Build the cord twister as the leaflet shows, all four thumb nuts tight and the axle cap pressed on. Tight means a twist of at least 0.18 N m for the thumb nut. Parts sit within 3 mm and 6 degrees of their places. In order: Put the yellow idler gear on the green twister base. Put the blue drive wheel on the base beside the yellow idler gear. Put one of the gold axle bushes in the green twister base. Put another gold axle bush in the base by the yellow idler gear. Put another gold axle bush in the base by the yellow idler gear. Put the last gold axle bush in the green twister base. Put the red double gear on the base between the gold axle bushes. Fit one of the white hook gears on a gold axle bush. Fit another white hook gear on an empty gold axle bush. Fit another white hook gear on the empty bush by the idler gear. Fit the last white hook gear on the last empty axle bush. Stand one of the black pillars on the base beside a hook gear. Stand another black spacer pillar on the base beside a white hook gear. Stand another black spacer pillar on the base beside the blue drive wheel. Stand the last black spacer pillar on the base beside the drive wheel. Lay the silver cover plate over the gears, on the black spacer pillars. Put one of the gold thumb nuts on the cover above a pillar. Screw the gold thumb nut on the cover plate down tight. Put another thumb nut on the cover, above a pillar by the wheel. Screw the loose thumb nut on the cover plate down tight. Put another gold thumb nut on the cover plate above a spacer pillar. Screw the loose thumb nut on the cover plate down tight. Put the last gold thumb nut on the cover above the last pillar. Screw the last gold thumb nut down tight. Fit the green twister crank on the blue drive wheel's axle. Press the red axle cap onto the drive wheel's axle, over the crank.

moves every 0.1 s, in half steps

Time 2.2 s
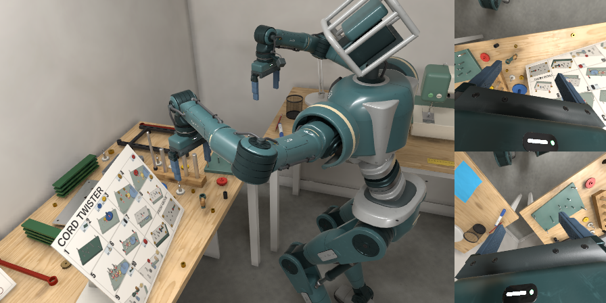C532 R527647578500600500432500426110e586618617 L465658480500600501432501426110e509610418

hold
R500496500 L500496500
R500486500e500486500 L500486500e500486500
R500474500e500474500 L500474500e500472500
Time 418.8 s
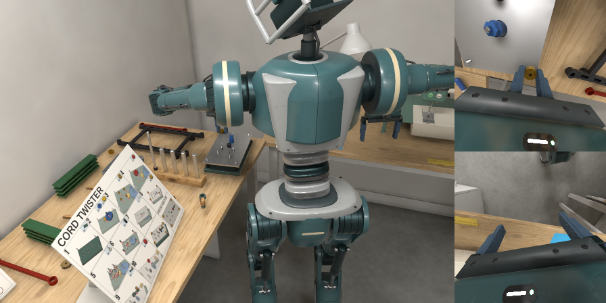C532 R628688553500600500400500497110e682608505 L482699601501600501407501538023e437631542

L500500500500578500500
L500500500500578500500
L500500500500576500500
L500500500501578499500
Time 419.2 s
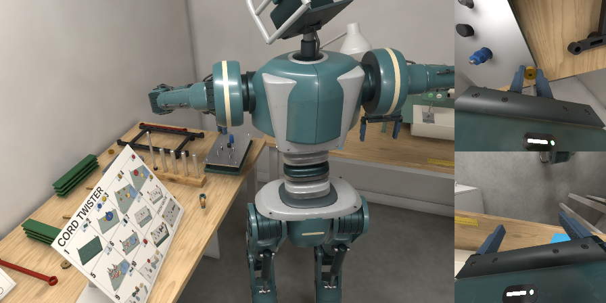C532 R628688553500600500400500497110e682608505 L482699601502600500444501583023e437630542

L500500500501580499500
L500500500500578500500
L500500500500578500500
L500500500501578501500
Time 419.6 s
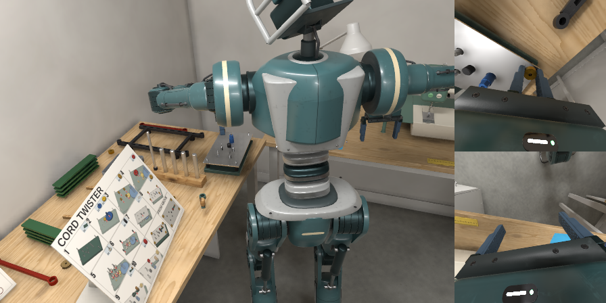C532 R628688553500600500400500497110e682608505 L482699601502600499501501600023e437629543

L500500500501578501500
L500500500500578500500
L500500500500578500500
L500500500500578500500
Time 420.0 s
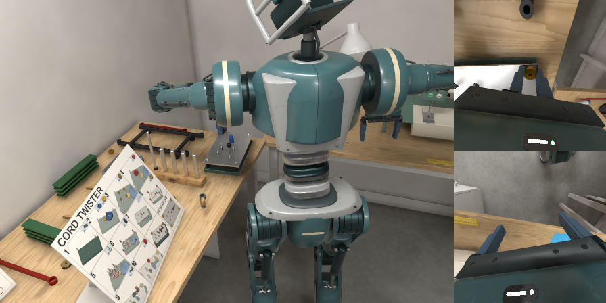C532 R628688553500600500400500497110e682608505 L481699601501600499557501582023e437628543

L500500500501578499500
L500500500501578499500
L500500500500578500500
L500500500500578500500
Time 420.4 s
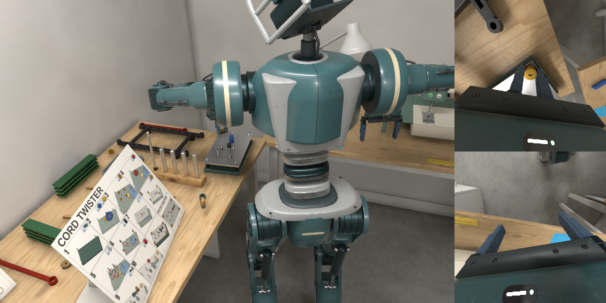C532 R628688553500600500400500497110e682608505 L481699601500600498593500536023e437627543

L500500500501578501500
L500500500503578500500
L500500500501560499500
L500500500500528500500
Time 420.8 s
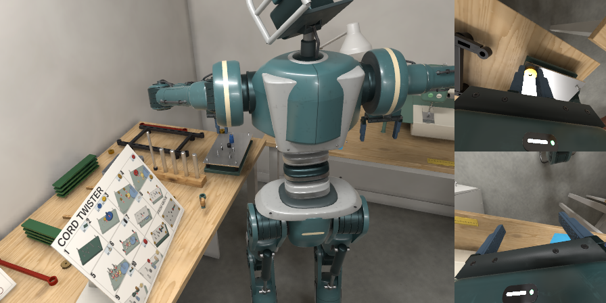C532 R628688553500600500400500497110e682608505 L481699601500600500598500482023e437627543

hold
hold
L500500500500500500513
hold
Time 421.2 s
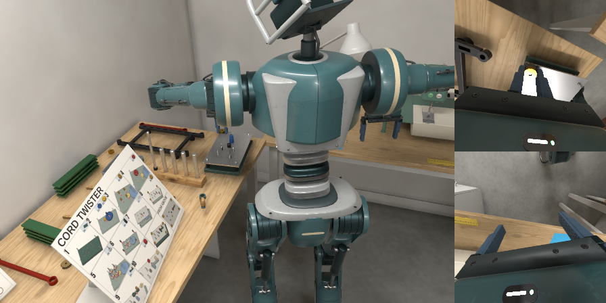C532 R628688553500600500400500497110e682608505 L481699601500600500598500479027e437627544

hold
hold
hold
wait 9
L500500500500486500500
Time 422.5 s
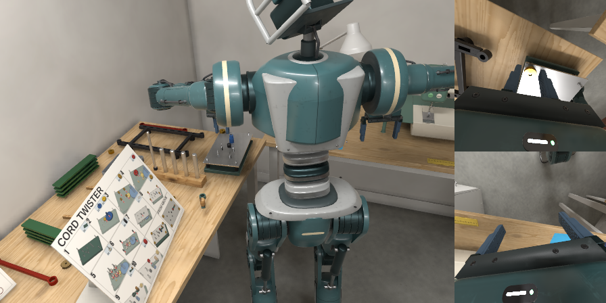C532 R628688553500600500400500497110e682608505 L481699601500600500598500480036e437627544

L500500500500462500500
L500500500500444500500
L500500500500440500500
L500500500500440500500
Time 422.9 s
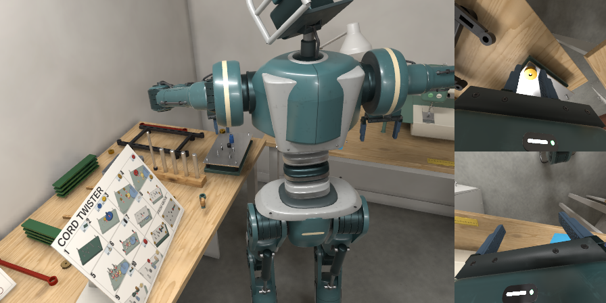C532 R628688553500600500400500497110e682608505 L481699601500600499598500521036e437628543

L500500500500440500500
L500500500500438500500
L501500499499438499500
L501500499499440499500
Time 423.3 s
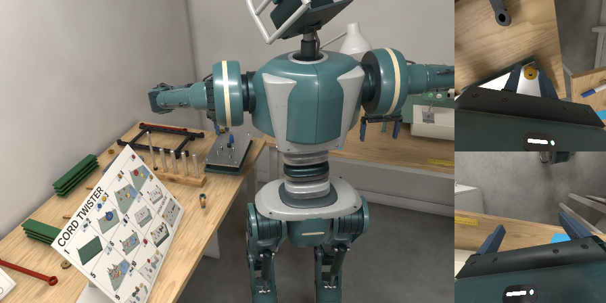C532 R628688553500600500400500497110e682608505 L481699601501600499577500563036e437629542

L501500501500440500500
L501500501499440501500
L500500500499440501500
L500500500500440500500
